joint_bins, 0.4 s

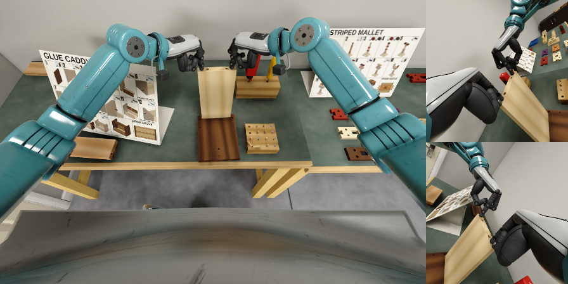R joints 50 24 -40 82 71 -54 -23, 570 -63 1081, 15 34 -93, 57 74 36, 0, tips 21 44 81, 17 48 125, 6 43 74. L joints 47 22 -41 89 57 -52 -8, 562 40 1081, 19 -33 -93, -65 67 -37, 0, tips 21 -44 80, 17 -50 125, 6 -44 74. Torso joints 435. Base. Head 0 62. Camera 91 0 1473, 47 0 -88, 0 -100 0

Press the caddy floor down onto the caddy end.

128 127 127 128 127 128 129 0 128 128 128 128 128 128 128 128 128 128 129 129 129 130 128 127 0 128 128 128 129 130 127 128 128 128 128 128 128 128 128 128
